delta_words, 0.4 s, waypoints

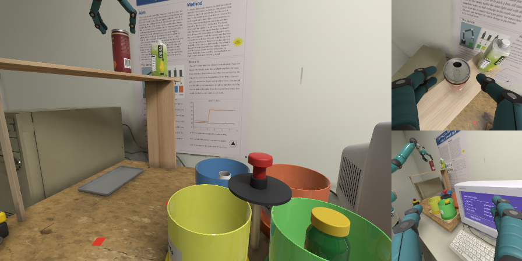R 417 -2 -79, -41 7 91, 91 14 40, 126, tips 0 -75 146, 12 74 147, -12 74 147. L -260 -234 633, -9 68 72, 99 1 11, 75, tips 0 46 146, 12 -46 147, -12 -46 147. Base. Head 33 10. Camera 302, 0 18 98, 100 0 0

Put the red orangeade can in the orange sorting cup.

L left 1 down 21 away 18 tipaway 0 close 14t500493500i500508500m500508500 E500501
